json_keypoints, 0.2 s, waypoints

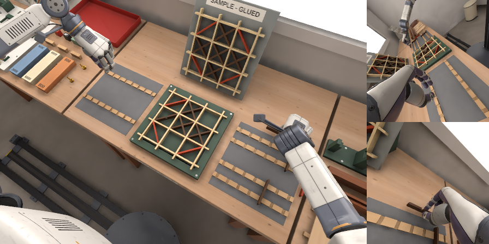R 677 -301 34, 7 0 -100, 99 -15 7, 0, tips 15 39 125, 16 55 126, 6 44 69, -10 40 61, -20 38 55. L 550 348 138, 0 0 -100, -2 100 0, 17, tips 15 -31 124, 24 -62 125, 6 -62 125, -10 -40 66, -21 -39 59. Camera 262 -196 740, 36 27 -89, 52 -85 -5
{"right": {"points": [668.2, -301.2, 153.3, 666.9, -299.3, 32.9, 686.6, -302.3, 34.3], "thumb": [15.0, 38.6, 124.5], "index": [16.4, 54.6, 125.8], "middle": [6.5, 43.6, 69.0], "ring": [-10.0, 40.2, 61.3], "little": [-20.4, 38.3, 54.9]}, "left": {"points": [550.5, 349.0, 258.3, 550.1, 366.7, 138.2, 550.7, 330.2, 138.4], "thumb": [14.9, -30.8, 124.3], "index": [23.8, -62.2, 125.2], "middle": [6.5, -62.4, 124.7], "ring": [-10.0, -39.9, 66.4], "little": [-21.5, -39.2, 59.4]}}

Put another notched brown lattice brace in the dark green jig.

{"right": {"points": [654.9, -282.8, 185.2, 654.2, -281.8, 64.8, 674.0, -284.1, 66.3], "thumb": [16.8, 50.0, 120.3], "index": [18.2, 43.2, 121.2], "middle": [6.4, 43.6, 69.3], "ring": [-10.3, 40.2, 62.1], "little": [-19.7, 38.1, 54.7]}, "left": {"points": [550.4, 349.1, 258.4, 549.9, 366.8, 138.3, 550.5, 330.4, 138.5], "thumb": [14.8, -30.9, 124.3], "index": [23.9, -62.6, 125.4], "middle": [6.5, -62.3, 124.8], "little": [-21.1, -39.1, 59.0]}}
